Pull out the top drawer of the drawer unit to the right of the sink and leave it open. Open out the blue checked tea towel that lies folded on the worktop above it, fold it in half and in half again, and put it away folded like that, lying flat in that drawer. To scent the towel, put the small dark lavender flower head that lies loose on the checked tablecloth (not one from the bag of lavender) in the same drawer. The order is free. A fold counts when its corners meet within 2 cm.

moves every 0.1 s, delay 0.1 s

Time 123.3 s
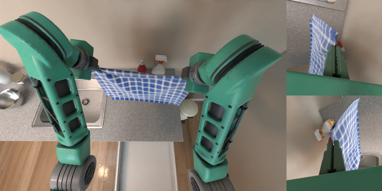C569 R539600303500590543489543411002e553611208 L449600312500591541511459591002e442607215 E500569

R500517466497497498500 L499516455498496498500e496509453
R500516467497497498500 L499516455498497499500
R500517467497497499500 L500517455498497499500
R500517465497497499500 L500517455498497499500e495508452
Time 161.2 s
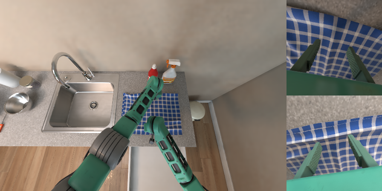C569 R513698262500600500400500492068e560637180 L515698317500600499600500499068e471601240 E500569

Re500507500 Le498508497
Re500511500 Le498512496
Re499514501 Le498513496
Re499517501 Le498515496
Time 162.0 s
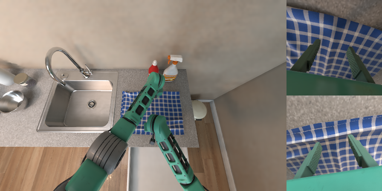C569 R513686262500600500400500492068e560637181 L515686317500600500600500499068e469601237 E500569

Re498516503 Le499514498
Re498515503 Le500513499
Re498514503 Le500512499
Re498514503 Le500511499
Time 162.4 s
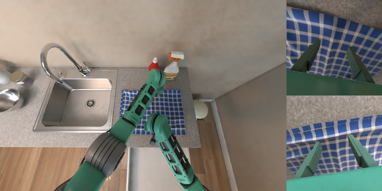C569 R513680262500600500400500492068e559637182 L515680317500600500600500499068e469600236 E500569

Re498513503 Le500511499
R500501500e498512503 L500501500e500510500
Re498511503 Le500509500
Re498510503 Le500508500
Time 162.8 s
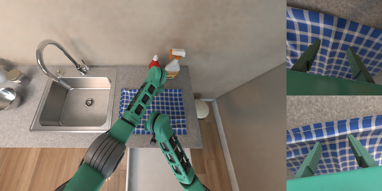C569 R513675262500600500400500492068e559637183 L515675317500600499600500499068e468599236 E500569

Re498509502 Le500507500
hold
hold
R500500500
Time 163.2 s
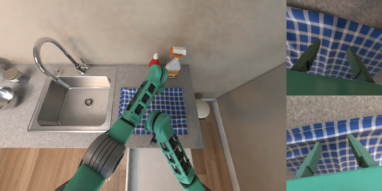C569 R513672262500600500400500492068e558637183 L515673317500600499600500499068e468599236 E500569

hold
hold
R500507502500502500500 L499507502
R499514504500504500500 L498513505
R499517504500505500500 L496516506
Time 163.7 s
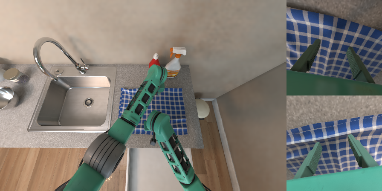C569 R513675262500600500400500494068e558637183 L514676318500600499600500499068e468599237 E500569

R499516504500505500500 L497514507
R500514502 L498513504
R500511502 L499511502
R500509500 L500509501
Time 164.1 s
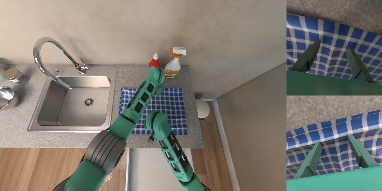C569 R513681264500600500400500499068e558637183 L513681320500600499600500499068e469599239 E500569

R500508500 L500509500
R500505500
L500503500501500500500
hold
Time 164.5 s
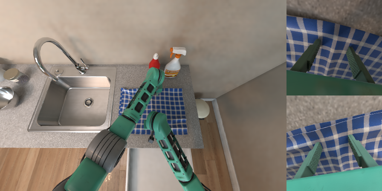C569 R513683264500600500400500499068e559637183 L513682320500600500600500499068e469600239 E500569

hold
R500502499500500500496 L499503499500500500496
R500503499
R500503500500500500490 L499504499499500500490
R500504499500500500490 L499504499499500500490
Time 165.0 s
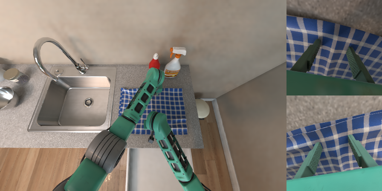C569 R513683264500600500400500499062e559637183 L513683320500600500600500499062e469600239 E500569

R500503499500500500492 L500504498500500500492
R500503499 L500504498
R500503499500500500497 L500503498500500500497
L499504498
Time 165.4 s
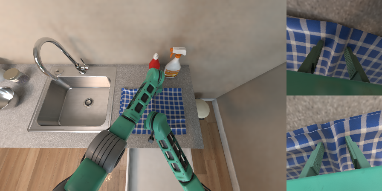C569 R513683264500600500400500499051e559637183 L513683320500600500600500499051e469600239 E500569

R501503498500500500496 L499504498499500500496
R501504499
R500504499500500500496 L500504498500500500496
L500505498
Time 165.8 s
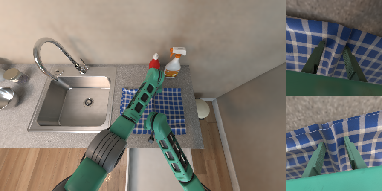C569 R513684264500600500400500499043e559637183 L513684320500600500600500499043e469600239 E500569

R500504498499500500490 L500505498500500500490
R501505498499500500490 L499505498499500500490
R501504499500500500490 L499505498499500500490
R500504499
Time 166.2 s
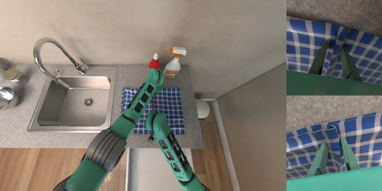C569 R513684264500600500400500499029e559637183 L513684320500600500600500499029e469600239 E500569

R500504498500500500490 L500504498500500500490
hold
R500504498500500500490 L500504498500500500490
R500504499500500500490 L499504499500500500490
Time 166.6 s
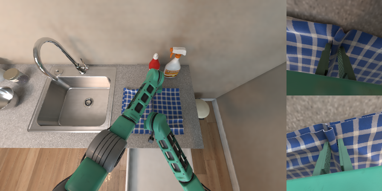C569 R513685264500600500400500499015e559637182 L514685320500600500600500499015e469600239 E500569

R500503499499500500492 L499504499500500500492
R500504499499500500493 L499503499500500500495
R499504499500500500494 L499503499
R500504498500500500494
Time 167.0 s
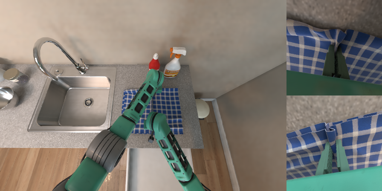C569 R513685264500600500400500499012e559638182 L514685320501600501600499499003e469600239 E500569

R500504498
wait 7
R500496498 L499495498
R500488498 L499487499
R499481499500500500495 L500480500
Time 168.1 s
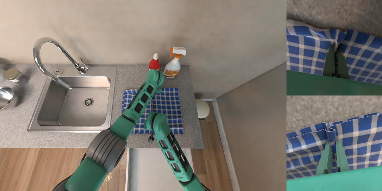C569 R513684263500600500400500499009e559637183 L513684320500600500600500499003e469600238 E500569

R499478500 L500478501
R500479500 L500478501
R500481499 L500481500
R500488500 L500488501
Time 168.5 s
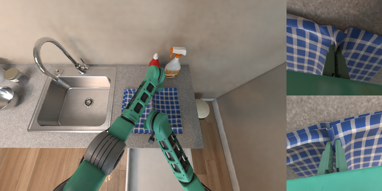C569 R513675263500600500400500499007e558637184 L513676320501600500600499499003e468599237 E500569

L500495500
hold
L500500500
hold
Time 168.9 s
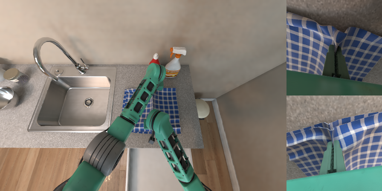C569 R513673263500600500400500499003e558637184 L513673320500600500600500499003e468599237 E500569

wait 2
R500492499 L500492500
R500484499 L500484500
R500479500 L500479501
R500480500 L500480500
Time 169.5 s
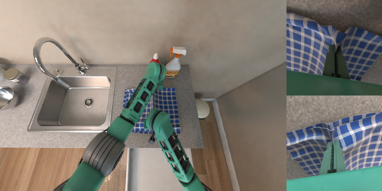C569 R513669263500600500400500499003e557637186 L513669320501600501600499499003e468598237 E500569

R500480500 L500479501
R500481500 L500480501
R500488500 L500488500
hold
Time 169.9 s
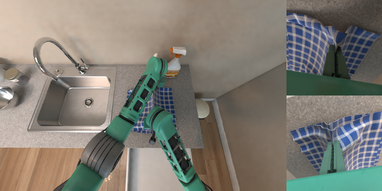C569 R513661263500600500400500499003e556635187 L513661320501600501600499499003e468596237 E500569

R500500499 L500500499499500501500
hold
L500500501
hold
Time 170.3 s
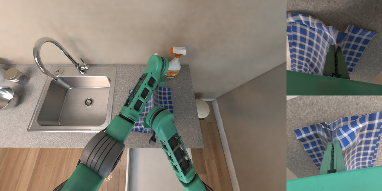C569 R513661263500600500400500499003e556634187 L513661320500600500600500499003e468595237 E500569

hold
hold
R500481504503498499500 L500480504
R500462508506496499500 L500461507
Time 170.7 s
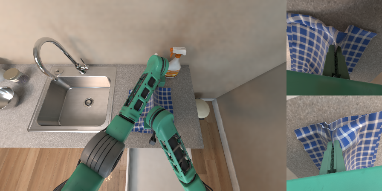C569 R513661263500600500400500499003e556633187 L513661320500600500600500499003e468594238 E500569

R503450511509495500500 L498448510501497499500
R507451511509495500500 L493450509501493500500
R512453511509492499500 L487454508501488500500
R516458512508488498500 L484459508501484500500
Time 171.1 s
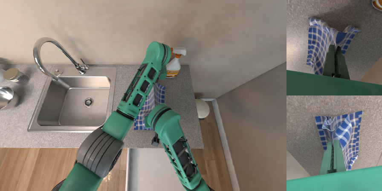C569 R515641267500599512400501491003e556623188 L512641324500600501600500506003e468587240 E500569

R519465513507484497500e500492500 L482465507502481500500e493485500
R520471514506482496500 L483470505503480500500
R520478515505481495500 L484478503503481499500
R521484515504481495500 L484485502504481499500
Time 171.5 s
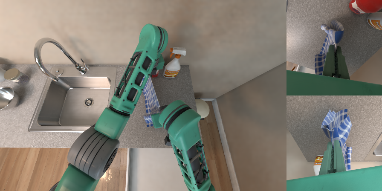C569 R522629273500598522405507470003e556619188 L505629326500600505595498531003e465584239 E500569

R521488516504481495500 L485489500504480499500
R521491517503481495500 L487491499504480499500
R520494519502481495500 L488494498504480498500
R520495520502482495500 L488496497504481498500
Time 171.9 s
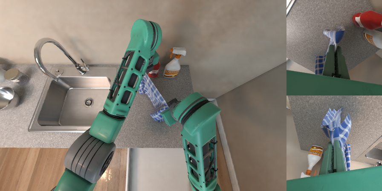C569 R531624279500597526417515446003e556618191 L499624326500599510583494556003e462588236 E500569

R519496521502482494500 L489497496504481498500
R519497521502482494500 L491497495504481497500
R517497522502481494500 L492497494504481497500
R516496523502481494500 L493497494504481497500
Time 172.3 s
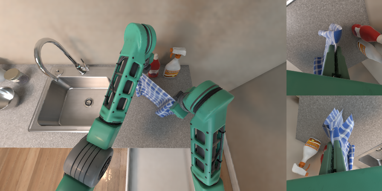C569 R538623288500596528436521427003e555616196 L495623324501599517564487575003e459593231 E500569

R515496525502482494500 L495497493504481497500
R516497526503482494500 L496498493505481496500
R515499526502482494500 L498499492505481496500
R514499526502481494500 L499499492505481495500
